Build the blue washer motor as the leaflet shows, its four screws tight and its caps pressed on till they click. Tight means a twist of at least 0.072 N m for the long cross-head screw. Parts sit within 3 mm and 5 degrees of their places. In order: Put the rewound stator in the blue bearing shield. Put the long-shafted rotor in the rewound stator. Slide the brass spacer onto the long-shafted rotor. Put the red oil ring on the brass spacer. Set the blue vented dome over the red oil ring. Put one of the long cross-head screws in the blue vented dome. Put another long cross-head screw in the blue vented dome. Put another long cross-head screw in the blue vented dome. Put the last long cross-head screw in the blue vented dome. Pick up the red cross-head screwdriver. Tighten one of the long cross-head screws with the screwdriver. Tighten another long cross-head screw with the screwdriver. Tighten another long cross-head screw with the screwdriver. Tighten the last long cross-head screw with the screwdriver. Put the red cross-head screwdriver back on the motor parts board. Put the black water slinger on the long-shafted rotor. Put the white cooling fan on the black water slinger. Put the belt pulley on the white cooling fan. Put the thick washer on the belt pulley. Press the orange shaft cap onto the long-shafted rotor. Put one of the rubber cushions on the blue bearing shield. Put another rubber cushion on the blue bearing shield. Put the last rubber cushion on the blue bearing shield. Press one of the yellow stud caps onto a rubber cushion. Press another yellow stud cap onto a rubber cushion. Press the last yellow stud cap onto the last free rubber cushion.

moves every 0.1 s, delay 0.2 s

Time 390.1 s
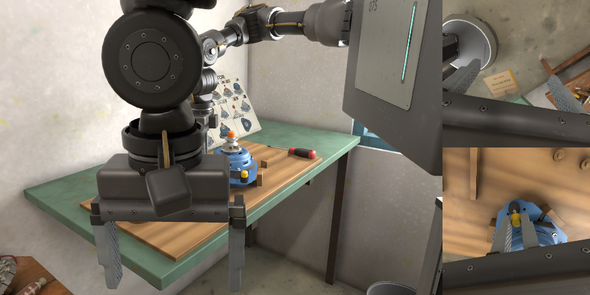C518 R483584484500600500522500598017e522490523 L486557319500600500400500504110e499466264

R499508499
R500505500
R500503500
hold
hold
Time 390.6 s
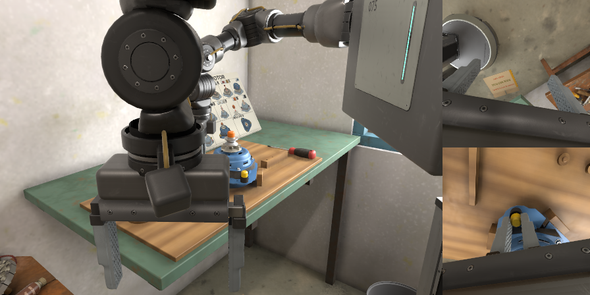C518 R482587484500600500521500598017e521492522 L486557319500600500400500504110e499466264

hold
R500503500
R500505500
R500506500
R500506500
hold
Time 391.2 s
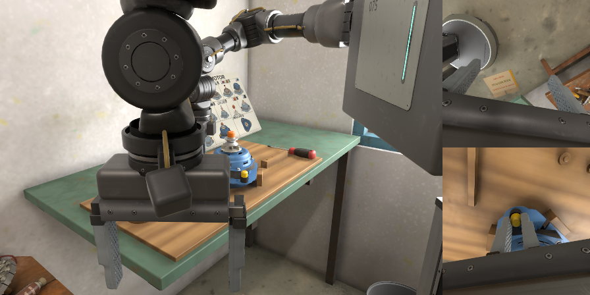C518 R482588484500600500522500598017e521493522 L486557319500600500400500504110e499466264

hold
R500503500
R500501500
R500500500
R500499500
R500498500
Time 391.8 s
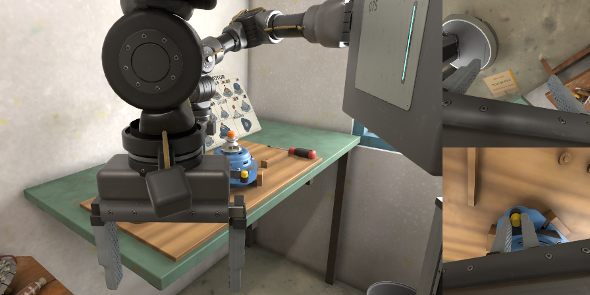C518 R482588484500600500522500598017e521493522 L486557319500600500400500504110e499466264

hold
hold
R500498500500500500515
R500498500500500500508
hold
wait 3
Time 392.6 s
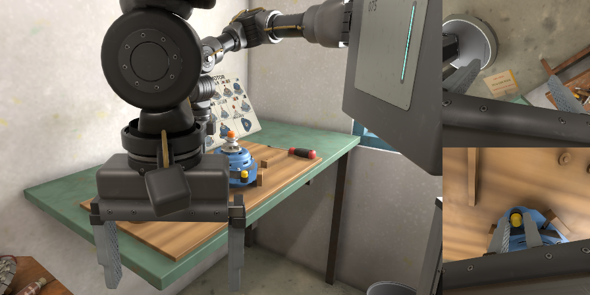C518 R482587484500600500522500598025e521493522 L486557319500600500400500504110e499466264

R500496502500502500500
R500486505500504500500
R500483515500512500511
R499489529500522500500
R499500539500530500500
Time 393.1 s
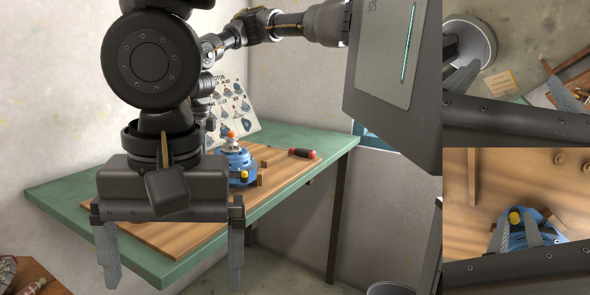C518 R482582488500600500533500594026e523490524 L486557319500600500400500504110e499466264

R499507543500532500500
R499511543500533500500
R498512542500533500500e513504508
R498513542501533500500
R499513543501533500500
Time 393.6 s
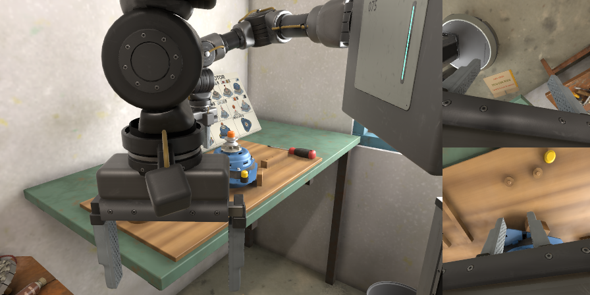C518 R481587509500600499579500562036e532493529 L486557319500600500400500504110e499466264

R499513541501531501500
R499512538500528501500
R499510529500522500500
R499506519500515500500
R499503510501508500500
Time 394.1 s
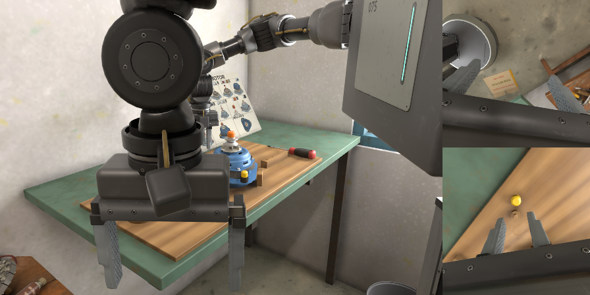C518 R481592527500600499598500521036e535496531 L486557319500600500400500504110e499466264

hold
hold
R501500500500500500500
hold
R500501500
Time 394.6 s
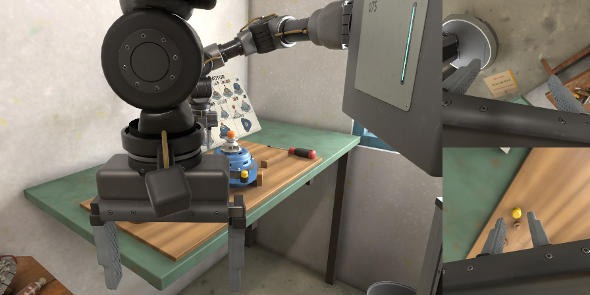C518 R480593529500600500599500513036e535497531 L486557319500600500400500504110e499466264

R500508499
R500515499
R501519499
R500517499
R501511500
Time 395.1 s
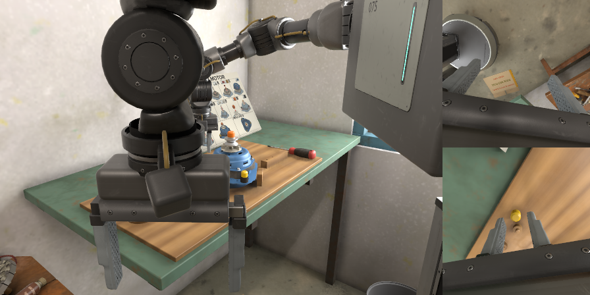C518 R481599529500600500599500513036e534500530 L486557319500600500400500504110e499466264

hold
hold
R500500500500500500464
hold
hold
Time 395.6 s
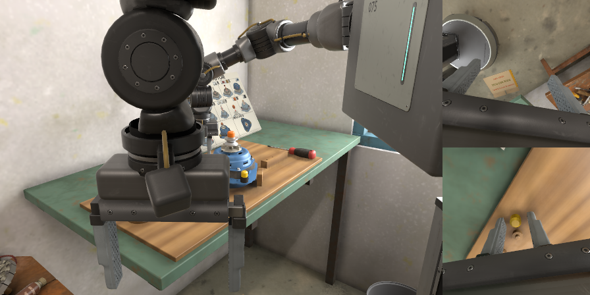C518 R481601529500600500599500513031e533501530 L486557319500600500400500504110e499466264

hold
hold
hold
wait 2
R501489499
R504478497
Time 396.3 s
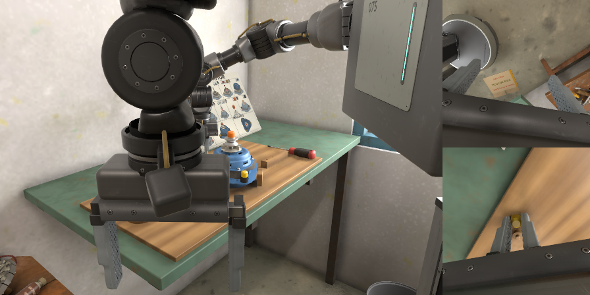C518 R481601529500600500599500513017e533501530 L486557319500600500400500504110e499466264

R515474487500501500500
R526477477500502500500
R535480470500503500500e528488514
R539482468
R540483466499502499500
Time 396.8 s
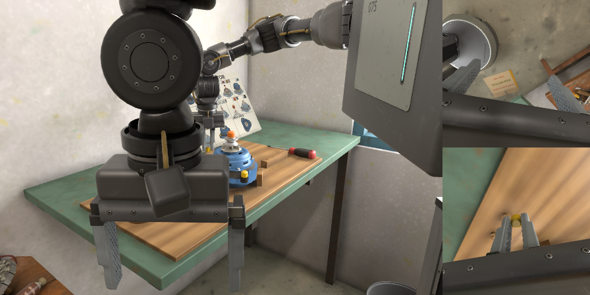C518 R490590521499600501599501511017e543496535 L486557319500600500400500504110e499467264

R539482466499503499500
R539483466499503500500
R540484466499503500500
R539487467
R536492470500502499500
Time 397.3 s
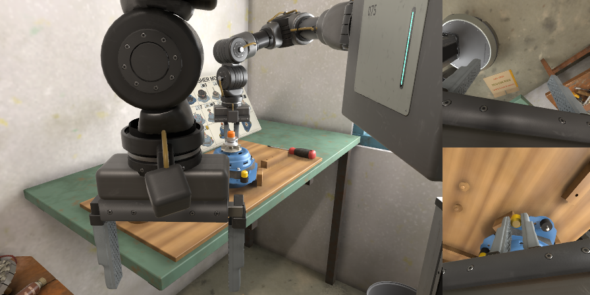C518 R512581503499600500600501506017e555494539 L486557319500600500400500504110e500467264

R523500480
R509506491
R501507498
R500505500
hold
